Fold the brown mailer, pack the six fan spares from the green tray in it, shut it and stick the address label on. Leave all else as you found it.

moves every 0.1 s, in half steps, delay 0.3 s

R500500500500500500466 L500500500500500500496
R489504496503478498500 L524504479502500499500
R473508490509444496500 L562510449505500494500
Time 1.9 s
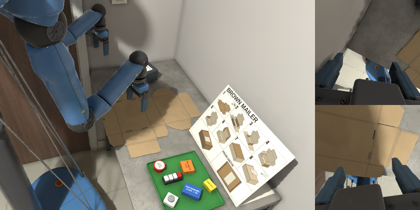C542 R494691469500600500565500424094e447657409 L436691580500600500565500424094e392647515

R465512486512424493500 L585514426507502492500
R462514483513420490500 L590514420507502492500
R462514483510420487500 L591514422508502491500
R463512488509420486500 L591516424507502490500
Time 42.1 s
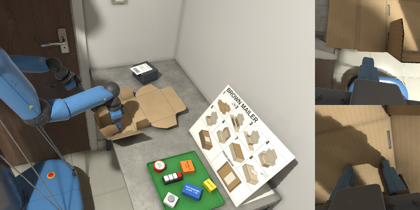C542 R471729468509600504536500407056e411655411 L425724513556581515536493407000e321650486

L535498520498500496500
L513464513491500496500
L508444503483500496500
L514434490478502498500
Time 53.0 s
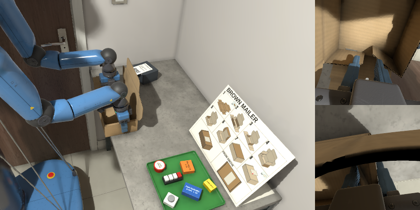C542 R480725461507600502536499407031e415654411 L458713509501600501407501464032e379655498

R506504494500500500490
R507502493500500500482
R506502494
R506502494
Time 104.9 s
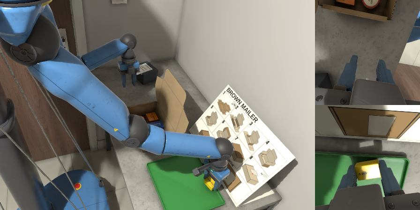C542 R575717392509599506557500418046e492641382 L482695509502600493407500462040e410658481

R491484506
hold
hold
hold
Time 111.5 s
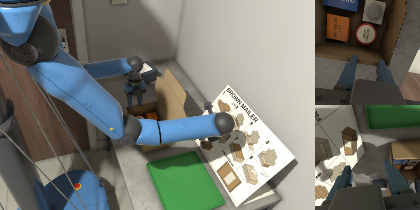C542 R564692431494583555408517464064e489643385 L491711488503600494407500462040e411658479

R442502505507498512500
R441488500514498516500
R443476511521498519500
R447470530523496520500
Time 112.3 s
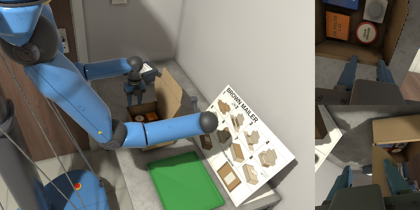C542 R543689445478570568408508462064e478649386 L490711489503600494407500463040e411658479

R473502538508500531460 L502506501498500499524
R488504533505502522500 L500480533496500495500
R509504530505502508460 L502450570491502492500
R510502518502500501462 L516440589479502481500
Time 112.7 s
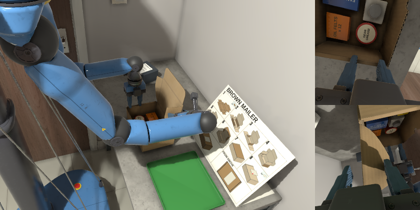C542 R537687454464556575408492462052e481647389 L491711489503600494407500463040e411658479

R503500507 L535446594468502472500
L548450592467502469500
L556454586469504471500
L576464570476504478500
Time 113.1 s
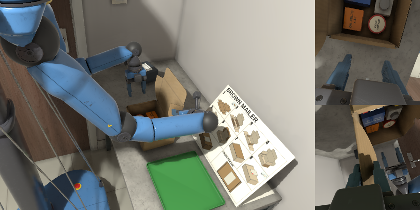C542 R538688459463553576408489462025e484645391 L495700506516596478407507463064e415657484

L594476553485502486500
L604482541489500491500
R503500499500502500500 L600484533493500493500
L561490520
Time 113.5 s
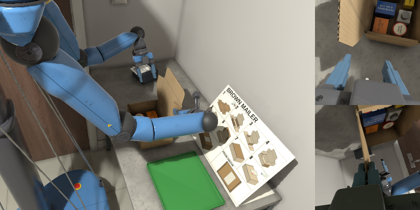C542 R538688459463553576408489462008e484645391 L511692522531586460408516463064e430651499

R500500500 L520498506501500498500
hold
hold
hold
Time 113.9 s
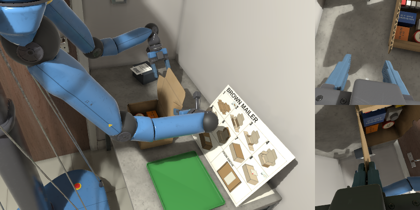C542 R538688459463553576408489462008e484645391 L525690528533584456409517463064e441644506

R500500500
hold
R498498499
hold
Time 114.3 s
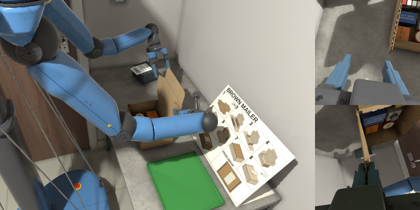C542 R538688459463553576408489463008e484645391 L525689527534584457409518463064e441644506

L498498499
hold
hold
L523504475500506500500
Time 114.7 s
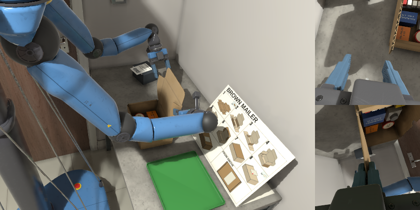C542 R538688458463553576408489463008e484645390 L525689527534584457409518463064e441644506

L539506451498512499500
L506502454493510500500
L464498467486504503500
L450494463479502503500
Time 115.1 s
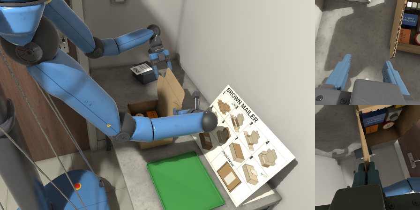C542 R538688458463553576408489463008e484645390 L530690522532583455407518467064e444643505

L458488454474504500500
L473484442471504500500
L490486434471502500500
R503502499 L510490437470502502500
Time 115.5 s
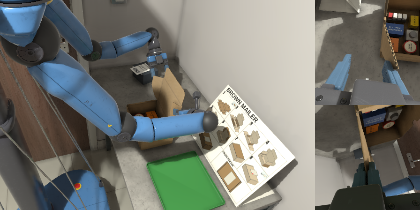C542 R538688458462553576408489462008e484645391 L521689513529576443406512468064e438647502

L518494443468502505460
L512498448469500511460
L501502453474498514460
L508502472486498510500
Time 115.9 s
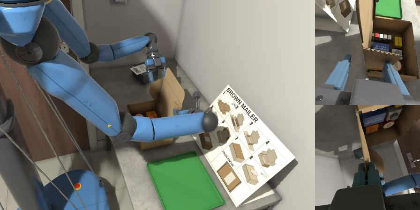C542 R538688458463553576408489462008e484645390 L522687500527562426405503468064e439647501

R494500501502500497500 L516502489498500499460
R477502495509496475500 L495502492508500477466
R458502487517492451500 L467506488515500455500
R448508481519492441500 L449510484519500445500
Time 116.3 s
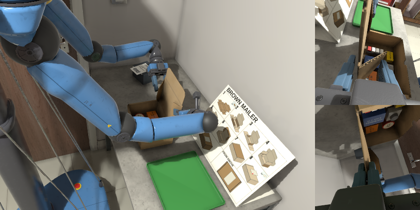C542 R538688458464553577408490463008e483645390 L524687493523555420405493468034e442645501

R447514483518492438500 L447514483520498444500
R451522483516490439500 L451520483520498444500
R455528485516490439500 L458528485520500444500
R461536487514490438500 L463534488520500444500
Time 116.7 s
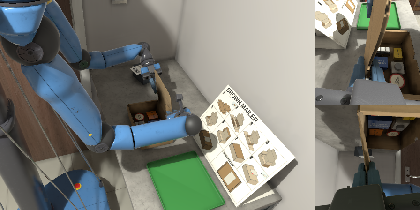C542 R528689455483554583414533461008e462655384 L516689490544552426410532470014e423655491

R465538487510492440500 L468534491517500447536
R477526492502494463500 L477520506511500469500
L484504525503498492540
L486494548505492508540
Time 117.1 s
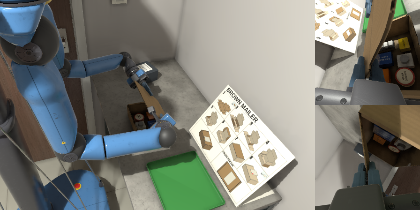C542 R520695452503545589441573465009e442658378 L507696487563539433432570477014e406658481

L485490564510486518540
L480488568511484524535
L480490561509484523500
L488494537507488514500
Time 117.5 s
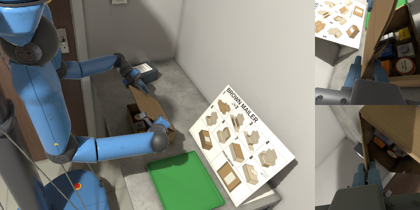C542 R519696452504544590444576465009e441658377 L503696497566544439432570477040e405658481

hold
L499500502
hold
L500498500
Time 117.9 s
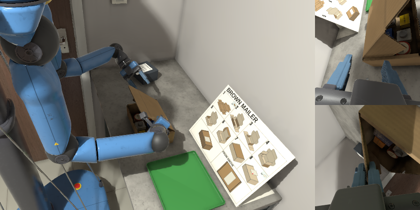C542 R519696452504544590445576465009e441658377 L500694505565554447427563475061e405658481

hold
R498506499495498497500 L493484493501494513505
L478458483506484535500
R497506498495498497500 L469440475509476549500
R497506498494498494500 L466434471510470551500
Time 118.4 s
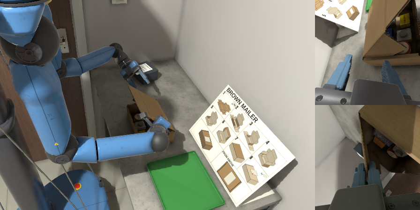C542 R519696452504544590445576465009e440658377 L500694505565555447426562475061e404658480

L478440460515470547505
R498506499 L497448438519476541497
L519460419520484532500
L537476410520494520500
